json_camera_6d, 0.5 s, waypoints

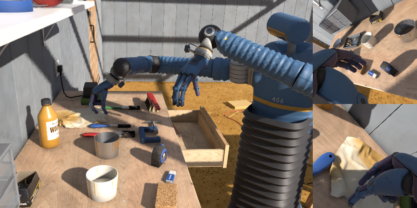R -262 34 1439, -4 94 35, -99 0 -10, 13, tips 16 21 145, 15 64 142, 6 33 81, -9 31 71. L 114 -24 1102, -3 94 35, 64 -25 73, 116, tips 15 27 139, 23 -111 142, 6 -111 142, -10 -112 137. Camera 742, 3 -94 -35
{"right": {"position": [-0.262, 0.034, 1.439], "rotation": [0.096, 0.347, -0.933, -0.995, 0.001, -0.102], "gripper": 0.013, "thumb": [0.016, 0.021, 0.145], "index": [0.015, 0.064, 0.142], "middle": [0.006, 0.033, 0.081], "ring": [-0.009, 0.031, 0.071]}, "left": {"position": [0.114, -0.024, 1.102], "rotation": [-0.768, -0.245, 0.592, 0.640, -0.249, 0.728], "gripper": 0.116, "thumb": [0.015, 0.027, 0.139], "index": [0.023, -0.111, 0.142], "middle": [0.006, -0.111, 0.142], "ring": [-0.010, -0.112, 0.137]}}

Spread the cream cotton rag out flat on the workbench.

{"right": {"position": [-0.284, -0.074, 1.445], "rotation": [0.158, 0.346, -0.925, -0.987, 0.025, -0.159], "gripper": 0.005, "thumb": [0.015, 0.024, 0.144], "index": [0.015, 0.059, 0.142], "middle": [0.006, 0.035, 0.081], "ring": [-0.009, 0.031, 0.071]}, "left": {"position": [0.114, -0.024, 1.102], "rotation": [-0.768, -0.245, 0.592, 0.640, -0.248, 0.728], "gripper": 0.116, "thumb": [0.015, 0.027, 0.139], "index": [0.023, -0.111, 0.142], "middle": [0.006, -0.111, 0.142], "ring": [-0.010, -0.112, 0.137]}}
